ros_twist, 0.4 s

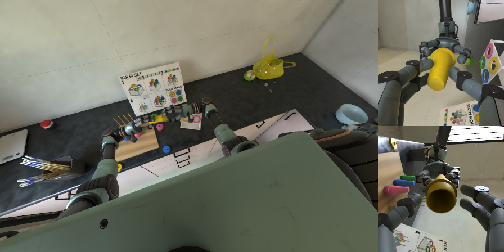R 509 -30 253, 2 100 -3, 0 3 100, 55, tips 0 -37 145, 12 35 147, -12 35 147. L 508 43 249, 0 -99 14, 0 -14 -99, 20, tips 0 19 145, 12 -18 146, -12 -19 146. Base. Head -20 61. Camera 116 -21 832, 45 -16 -88, -33 -94 0

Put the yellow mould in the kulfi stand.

right_twist: {linear: {x: 0.000, y: 0.000, z: 0.000}, angular: {x: 0.00, y: 0.00, z: 0.00}}
right_gripper: {position: 0.042}
right_thumb: {thumb_x: 0.000, thumb_y: 0.018, thumb_z: 0.000}
right_index: {index_x: 0.000, index_y: -0.019, index_z: 0.000}
right_middle: {middle_x: 0.000, middle_y: -0.019, middle_z: 0.000}
left_twist: {linear: {x: 0.000, y: 0.000, z: 0.000}, angular: {x: 0.00, y: 0.00, z: 0.00}}
left_gripper: {position: 0.006}
left_thumb: {thumb_x: 0.000, thumb_y: 0.000, thumb_z: 0.000}
left_index: {index_x: 0.000, index_y: 0.000, index_z: 0.000}
left_middle: {middle_x: 0.000, middle_y: 0.000, middle_z: 0.000}
cmd_vel: {linear: {x: 0.000, y: 0.000}, angular: {z: 0.000}}
head: {pan: 0.00, tilt: 0.00}
